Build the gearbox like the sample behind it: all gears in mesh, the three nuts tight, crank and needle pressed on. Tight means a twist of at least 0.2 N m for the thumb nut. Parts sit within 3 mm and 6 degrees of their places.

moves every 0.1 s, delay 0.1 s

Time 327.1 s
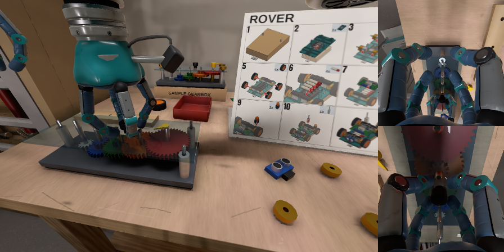C531 R474531300499600501419500441033t500476623i522500622m500523623r476500622e547478301 L423507308500600500442500581036t500525623i524500623m500475623r475500623e369462260 E495531

R501480500t500499500i501500500m500502500r499500500
R500479500t500502499m500499499r502500499
R500480500r502500500
R500484500t500501500m500499500
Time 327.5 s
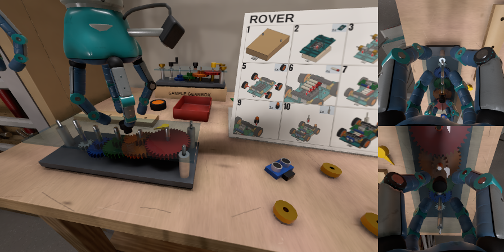C531 R474523300499600501419500441040t500474623i527500623m500527623r473500623e547474301 L423507308500600500442500581036t500525623i524500623m500475623r475500623e369462260 E495531

R500488499
hold
hold
hold
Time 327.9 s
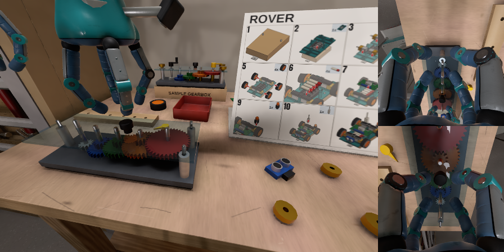C531 R474520300499600501419500441039t500474623i526500623m500526623r474500623e547472301 L423507308500600500442500581036t500525623i524500623m500475623r475500623e369462260 E495531

R500498499 B500500496
B500500485
B500500468
B500499453
